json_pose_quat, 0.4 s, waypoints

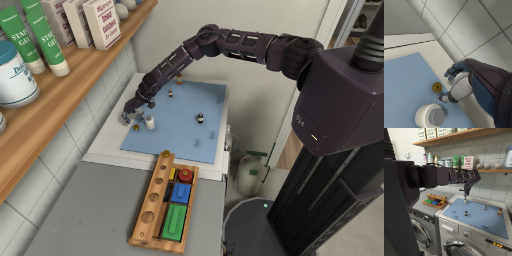R 567 -436 908, 0 0 -100, 98 -18 0, 38, tips 13 14 104, 20 65 105, 5 65 105, -8 34 56, -18 33 50. Base. Camera 520 323 1603, -18 -67 -72, -96 27 -1
{"arm": {"position": [0.567, -0.436, 0.908], "rotation": [0.000, -0.767, -0.642, -0.001], "gripper": 0.038, "thumb": [0.013, 0.014, 0.104], "index": [0.020, 0.065, 0.105], "middle": [0.005, 0.065, 0.105], "ring": [-0.008, 0.034, 0.056], "little": [-0.018, 0.033, 0.050]}, "base": [0.000, 0.000, 0.000]}

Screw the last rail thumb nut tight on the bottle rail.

{"arm": {"position": [0.569, -0.435, 0.874], "little": [-0.018, 0.033, 0.049]}}
